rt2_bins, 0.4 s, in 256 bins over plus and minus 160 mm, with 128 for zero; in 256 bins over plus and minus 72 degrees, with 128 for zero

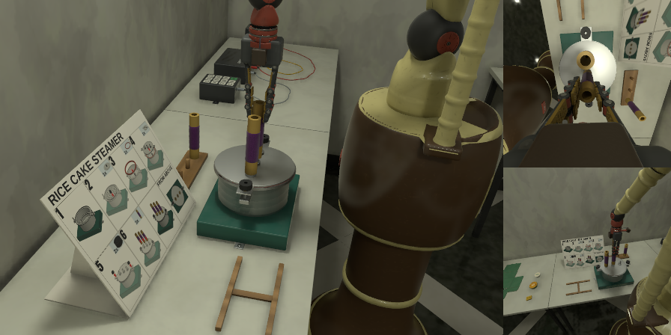R 406 204 300, -2 1 -100, 99 11 -2, 28. Base. Camera 141 1211 760, 22 -83 -51, -95 -30 6

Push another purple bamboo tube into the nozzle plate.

0 127 129 123 128 128 128 254 128 128 128
